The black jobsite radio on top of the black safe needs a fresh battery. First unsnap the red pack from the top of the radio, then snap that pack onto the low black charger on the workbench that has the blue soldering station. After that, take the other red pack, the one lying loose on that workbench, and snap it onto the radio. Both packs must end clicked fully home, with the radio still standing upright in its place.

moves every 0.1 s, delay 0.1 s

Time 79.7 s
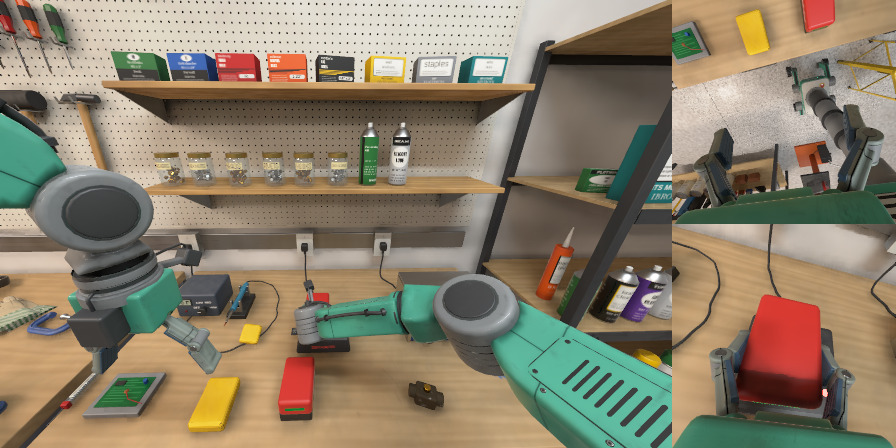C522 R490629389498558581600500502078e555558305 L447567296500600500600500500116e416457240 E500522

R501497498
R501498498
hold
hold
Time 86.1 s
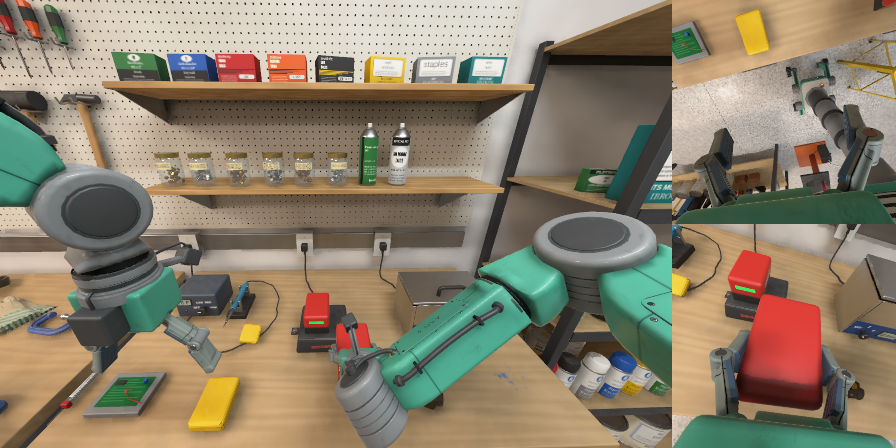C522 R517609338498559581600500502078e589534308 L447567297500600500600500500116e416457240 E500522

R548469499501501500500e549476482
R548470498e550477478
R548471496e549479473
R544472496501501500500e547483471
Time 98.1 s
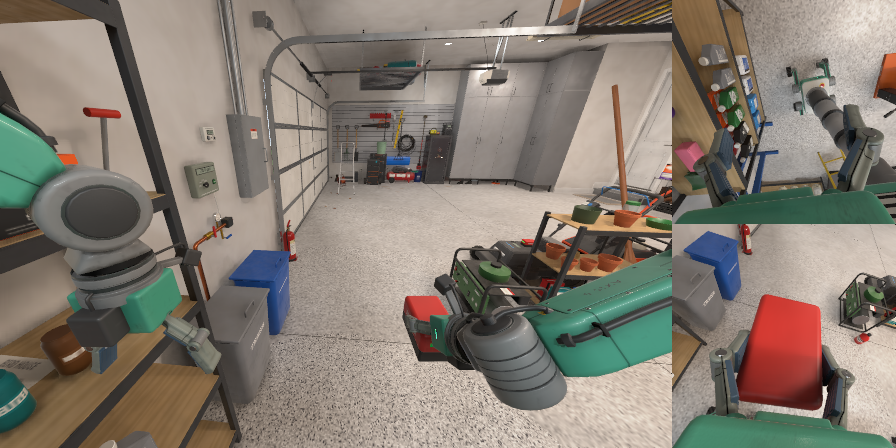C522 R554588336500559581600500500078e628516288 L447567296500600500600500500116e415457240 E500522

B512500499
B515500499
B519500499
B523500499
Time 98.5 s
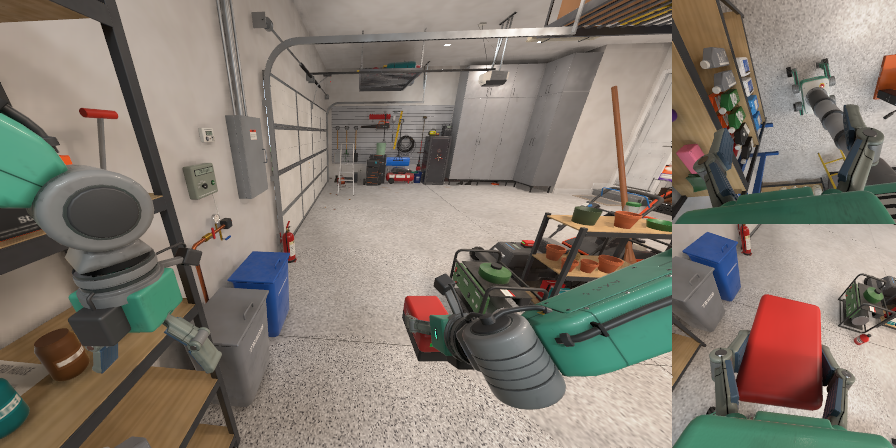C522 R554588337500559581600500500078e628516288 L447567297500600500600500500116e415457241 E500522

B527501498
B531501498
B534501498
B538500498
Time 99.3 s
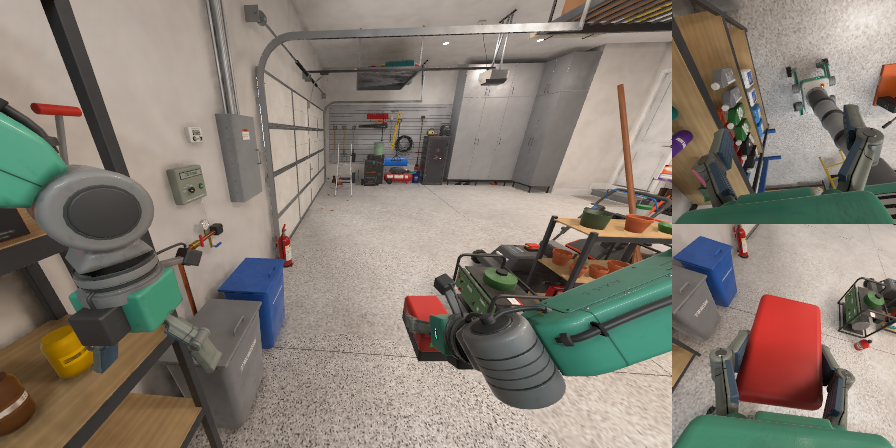C522 R554588337500559581600500500078e628516288 L447567297500600500600500500116e415457241 E500522

B554501497
B557500496
B559501496
B562501496
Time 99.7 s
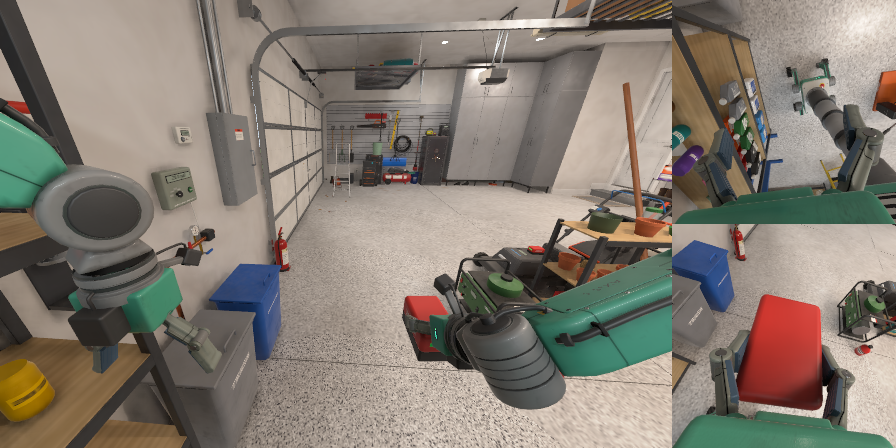C522 R554588337500559581600500500078e628516288 L447567297500600500600500500116e415457241 E500522

B564501496
B566500496
B569500496
B571501495
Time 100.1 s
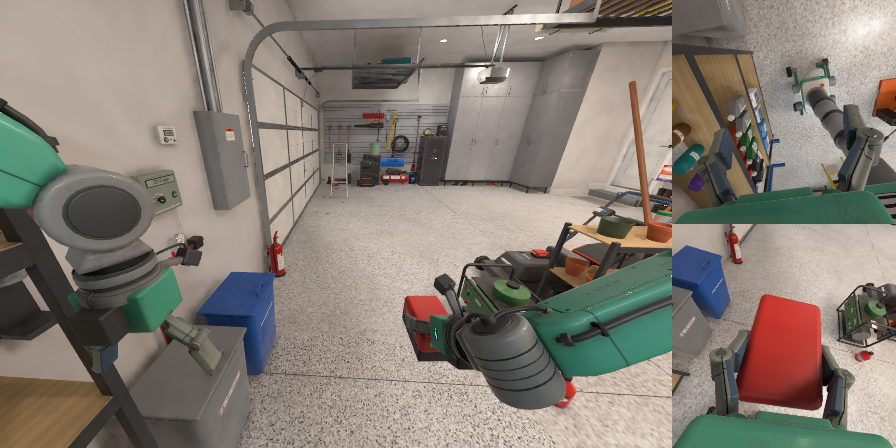C522 R554588337500559581600500500078e628516288 L447567297500600500600500500116e415457241 E500522

B573501495
B574501495
B575501496
B576501495
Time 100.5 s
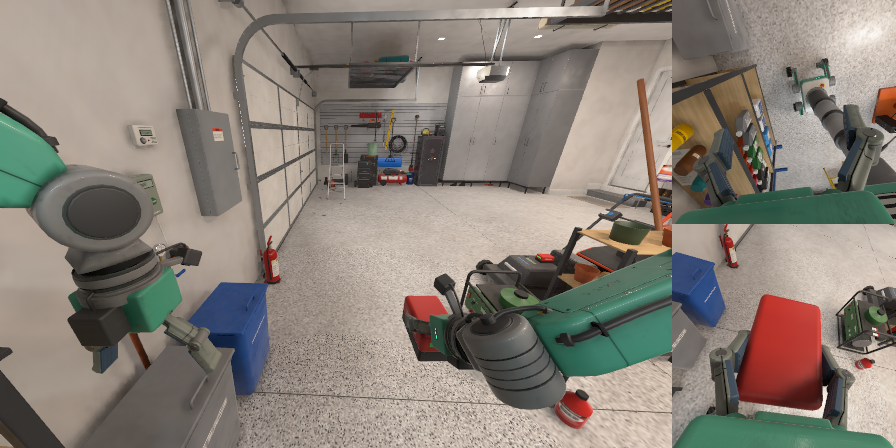C522 R554588337500559581600500500078e628516288 L447567297500600500600500500116e415457240 E500522

B578501495
B579501495
B579501495
B580500495
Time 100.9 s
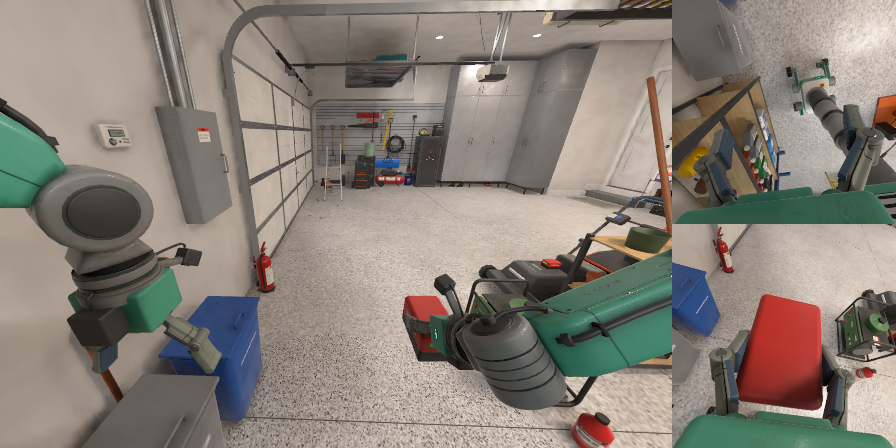C522 R554588336500559581600500500078e628516288 L447567297500600500600500500116e415457240 E500522

B581500495
B580501495
B580501495
B580501495
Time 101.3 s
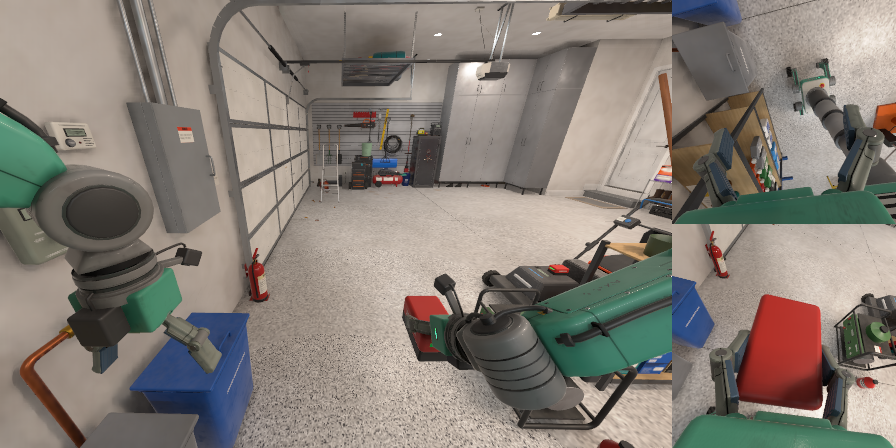C522 R554588336500559581600500500078e628516288 L447567296500600500600500500116e415457240 E500522

B579501495
B579501495
B578501495
B577501495
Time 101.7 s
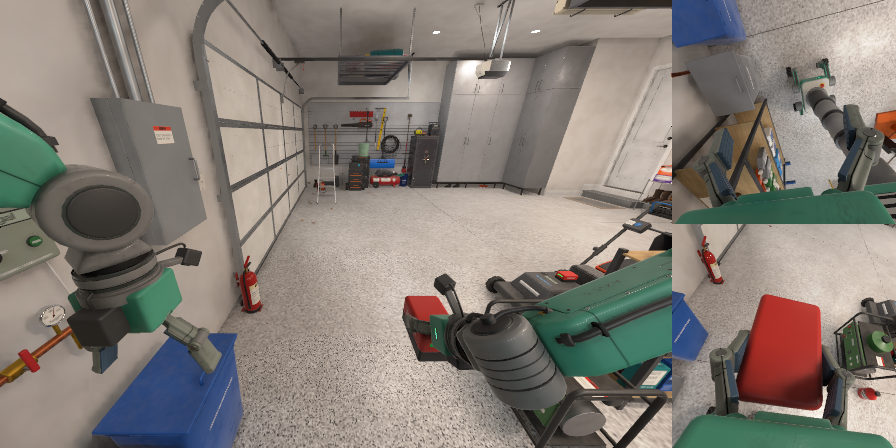C522 R554588336500559581600500500078e628516288 L447567296500600500600500500116e415457240 E500522

B575501495
B574500495
B572500495
B571501496
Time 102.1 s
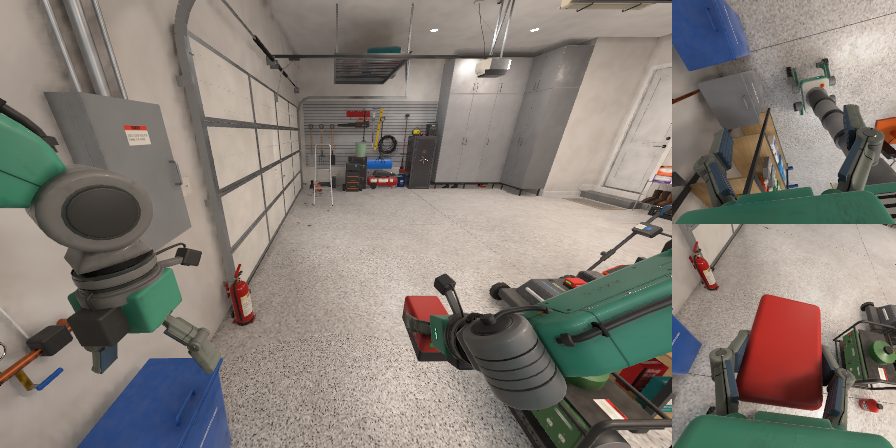C522 R554588336500559581600500500078e628516288 L447567296500600500600500500116e415457240 E500522

B569501496
B567501496
B565501496
B562501496
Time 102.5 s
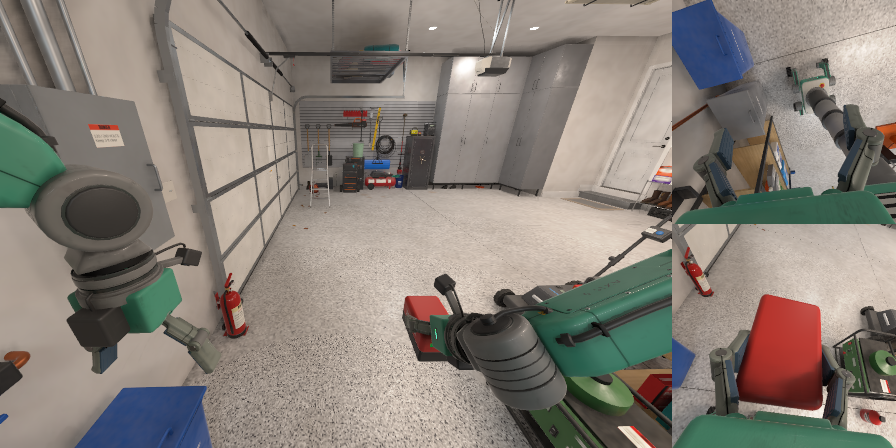C522 R554588336500559581600500500078e628516288 L447567296500600500600500500116e415457240 E500522

B560500496
B557500496
B555501497
B551501497
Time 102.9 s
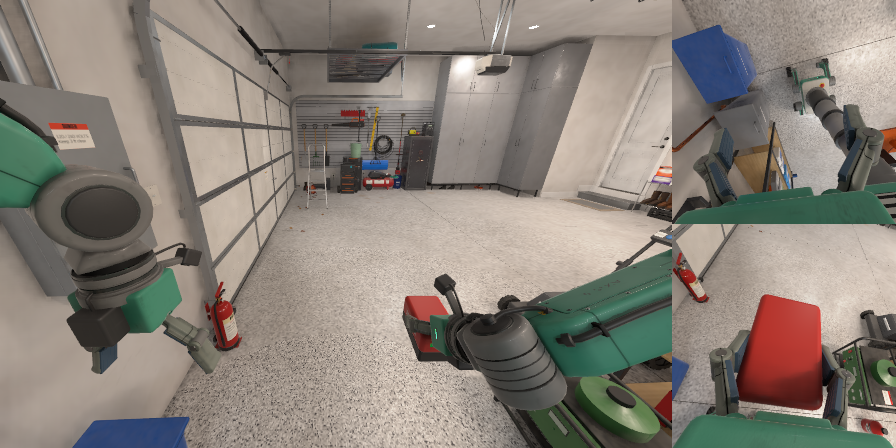C522 R554588336500559581600500500078e628516291 L447567296500600500600500500116e415457243 E500522

B548501497
B545500497
B542501497
B538500497
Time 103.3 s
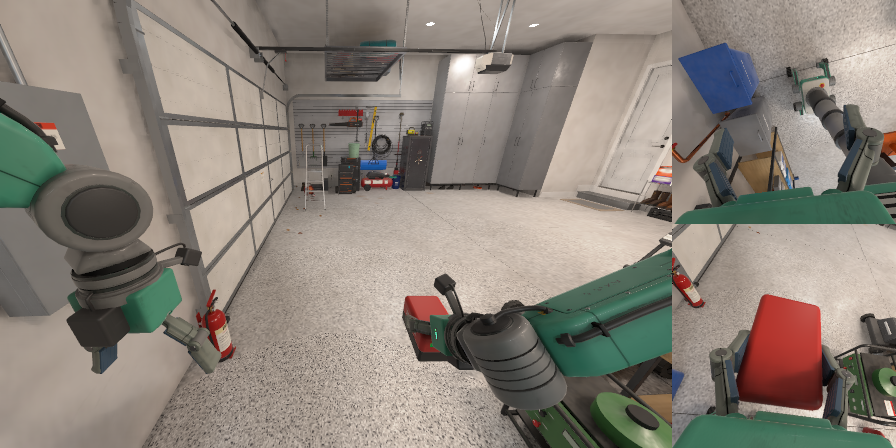C522 R554588336500559581600500500078e628516288 L447567296500600500600500500116e415457240 E500522

B535500498
B531500498
B528501498
B524501499
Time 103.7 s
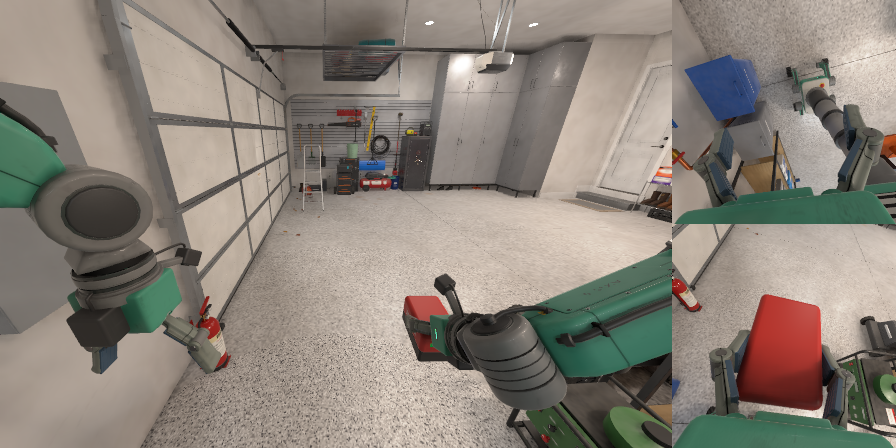C522 R554588336500559581600500500078e628516288 L447567296500600500600500500116e415457240 E500522

B520500499
B516500499
B512500499
B508500499
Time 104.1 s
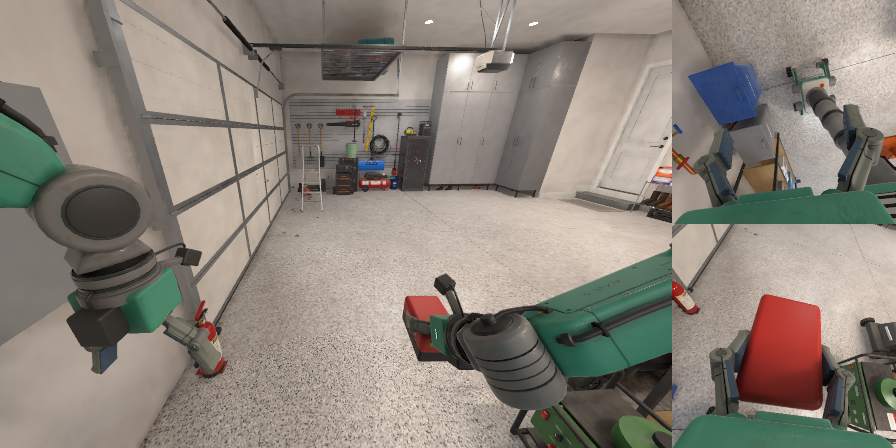C522 R554588336500559581600500500078e628516287 L447567296500600500600500500116e415457240 E500522

B504500500
B502500500
B504500500
B507500500
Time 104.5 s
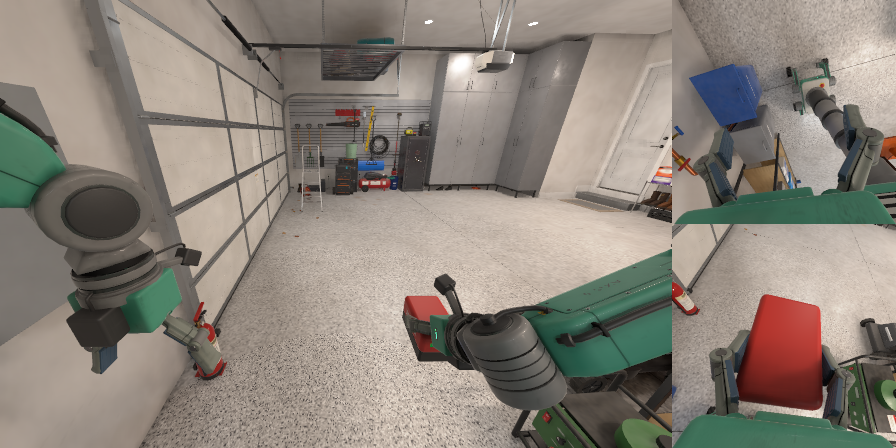C522 R554588336500559581600500500078e628516288 L447567296500600500600500500116e415457240 E500522

B511500499
B514500499
B519500499
B523500499
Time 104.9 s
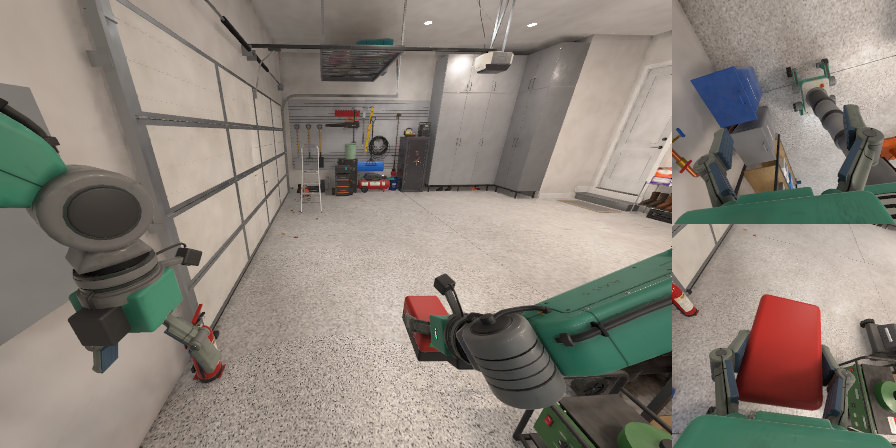C522 R554588337500559581600500500078e628516288 L447567297500600500600500500116e415457241 E500522

B527500498
B530500498
B533500498
B537500498
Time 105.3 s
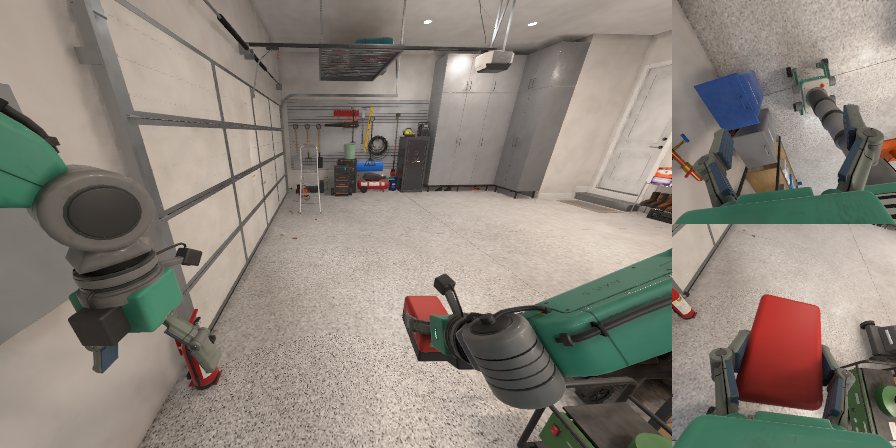C522 R554588337500559581600500500078e628516288 L447567297500600500600500500116e415457241 E500522

B541500498
B544500497
B547500497
B550500497
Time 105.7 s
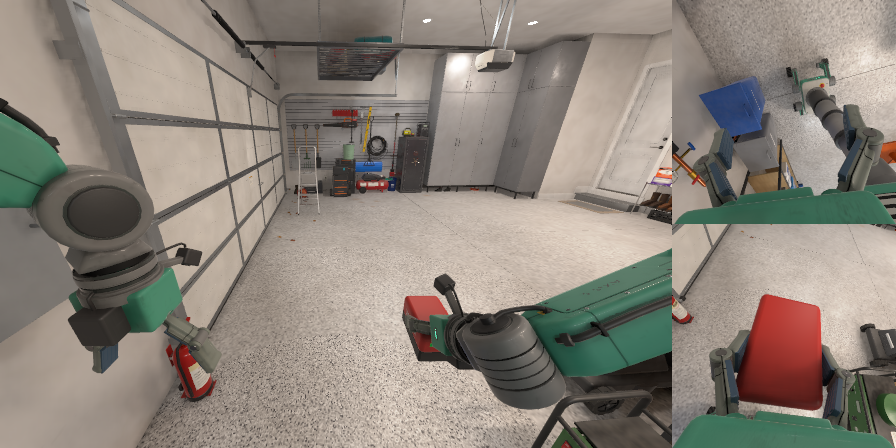C522 R554588337500559581600500500078e628516288 L447567297500600500600500500116e415457241 E500522

B553499497
B556499497
B559500497
B562500496
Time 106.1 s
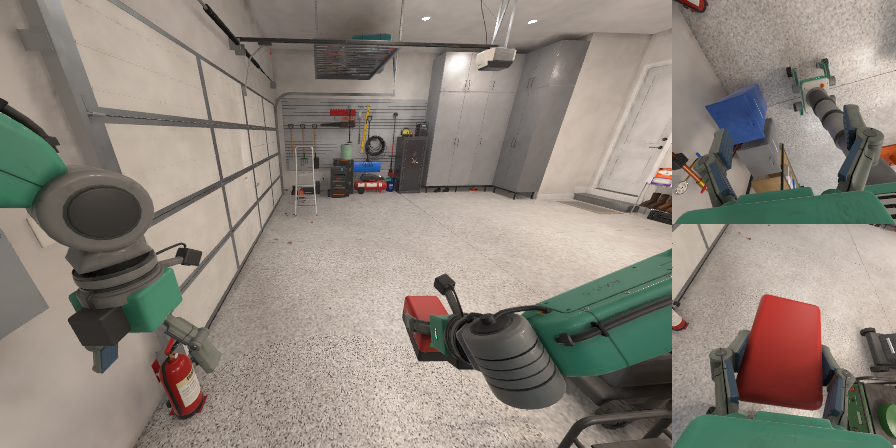C522 R554588337500559581600500500078e628516291 L447567297500600500600500500116e415457244 E500522

B564500496
B566499496
B568500496
B570499496
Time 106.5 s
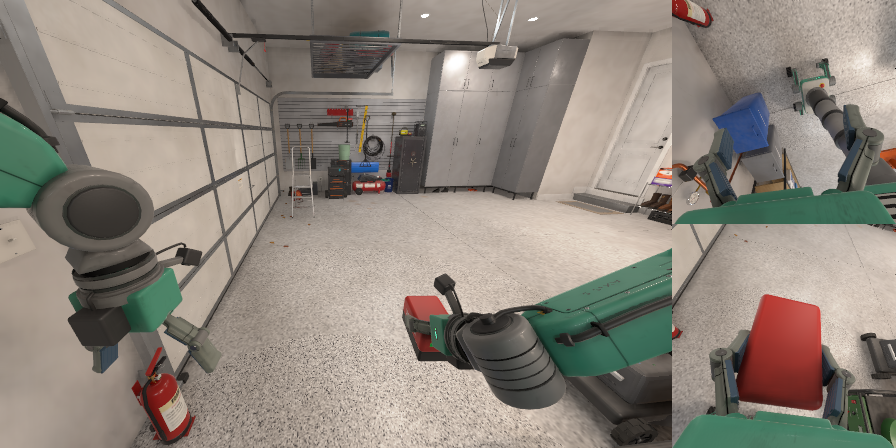C522 R554588337500559581600500500078e628516291 L447567297500600500600500500116e415457244 E500522

B572500496
B574499495
B575500495
B576499496
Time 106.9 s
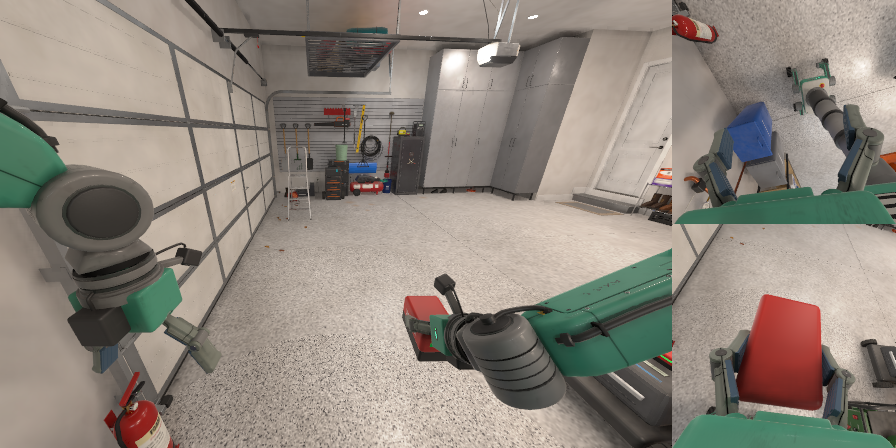C522 R554588336500559581600500500078e628516288 L447567297500600500600500500116e415457240 E500522

B577500496
B579499495
B580500495
B580499495
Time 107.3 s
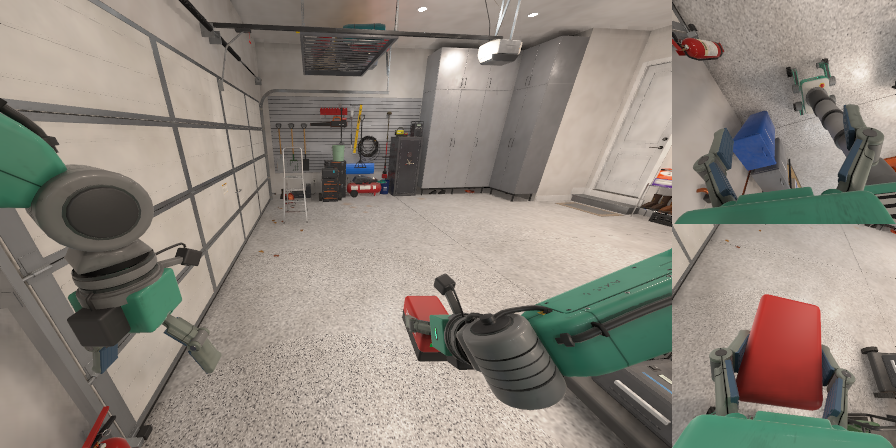C522 R554588336500559581600500500078e628516288 L447567297500600500600500500116e415457241 E500522

B580500495
B580499495
B580500496
B580499496
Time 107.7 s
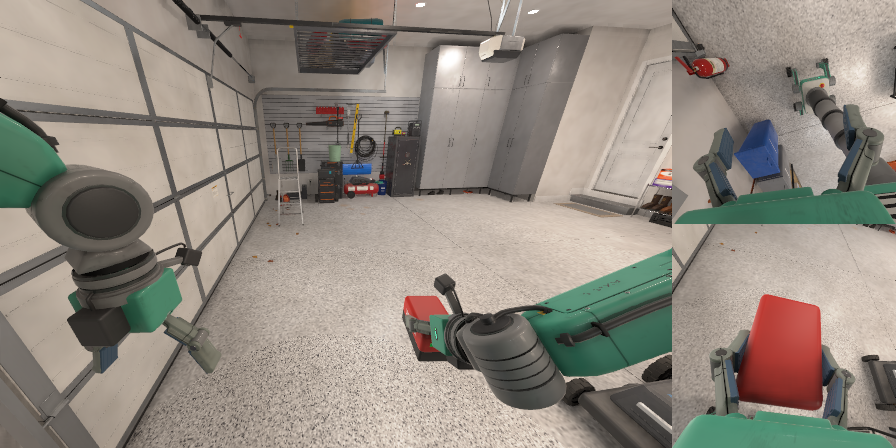C522 R554588336500559581600500500078e628516292 L447567297500600500600500500116e415457244 E500522

B580500495
B579499495
B578500495
B577499495
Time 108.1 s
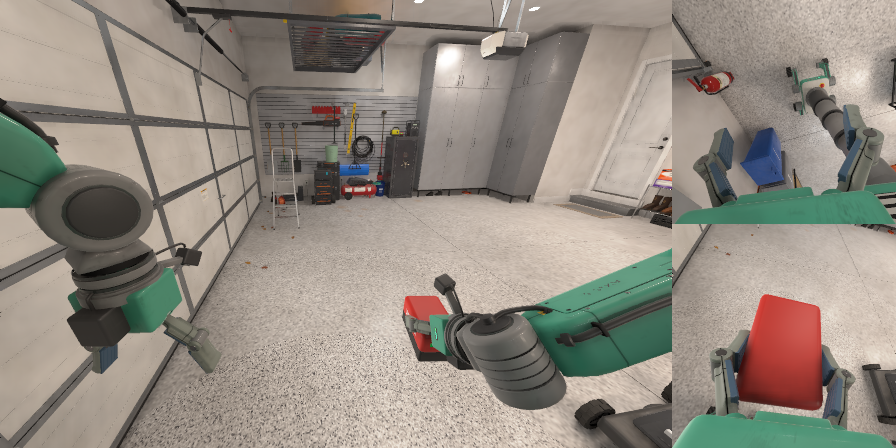C522 R554588336500559581600500500078e628516288 L447567296500600500600500500116e415457240 E500522

B576500495
B575500496
B574500496
B572499496
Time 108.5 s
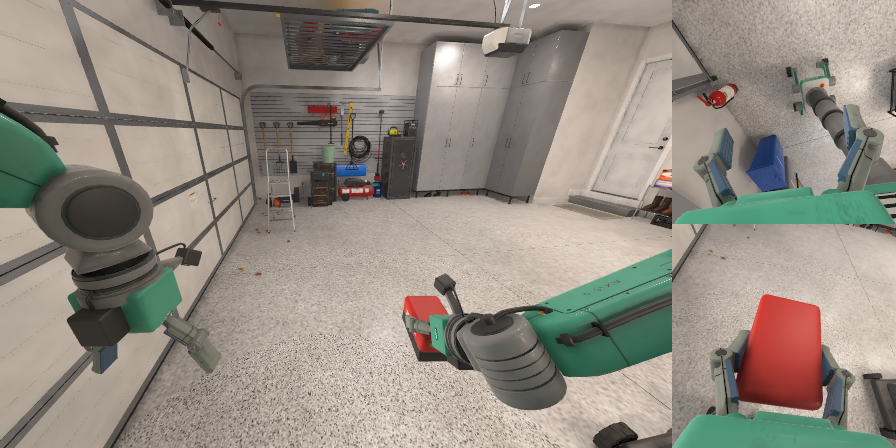C522 R554588336500559581600500500078e628516288 L447567296500600500600500500116e415457240 E500522

B569499496
B568500496
B565500496
B563500496
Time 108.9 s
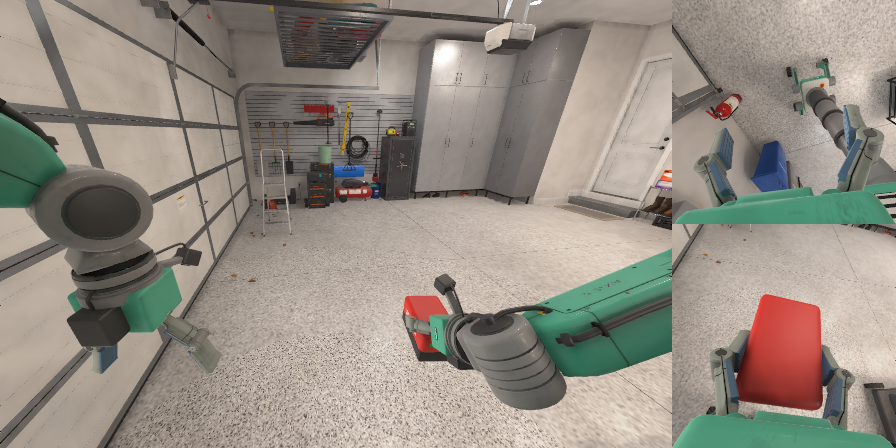C522 R554588336500559581600500500078e628516288 L447567296500600500600500500116e415457240 E500522

B561499496
B558499497
B555500497
B552500497
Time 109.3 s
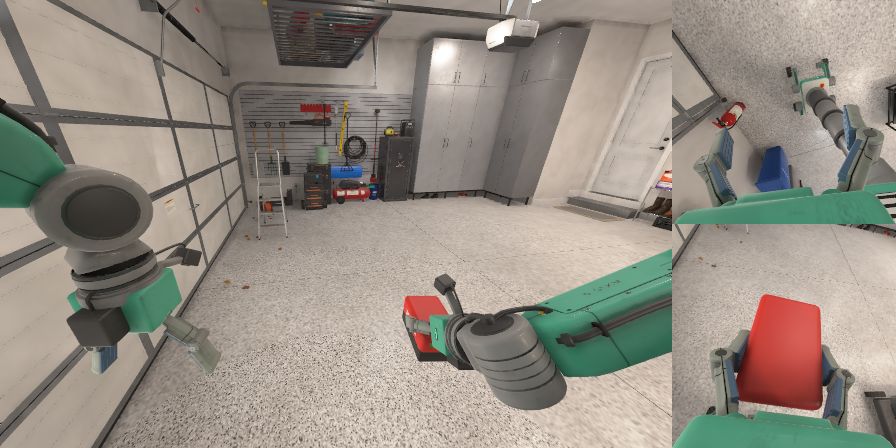C522 R554588336500559581600500500078e628516288 L447567296500600500600500500116e415457240 E500522

B549500497
B546500497
B543500497
B540500498
